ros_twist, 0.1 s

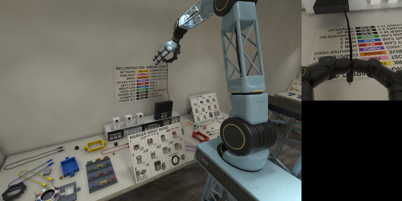R -50 -767 1477, 7 -42 -90, 99 -6 11, 0, tips 0 -12 158, 30 95 176, 0 8 161, -30 95 177. Base. Camera 591 241 1636, -42 -82 -39, -90 44 5

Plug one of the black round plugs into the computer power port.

twist: {linear: {x: 0.141, y: 0.000, z: 0.131}, angular: {x: -0.07, y: -0.02, z: 0.22}}
gripper: {position: 0.000}
thumb: {thumb_x: 0.000, thumb_y: 0.000, thumb_z: 0.000}
index: {index_x: 0.000, index_y: 0.000, index_z: 0.000}
middle: {middle_x: 0.000, middle_y: 0.000, middle_z: 0.000}
ring: {ring_x: 0.000, ring_y: 0.000, ring_z: 0.000}
cmd_vel: {linear: {x: 0.000, y: 0.000}, angular: {z: 0.00}}
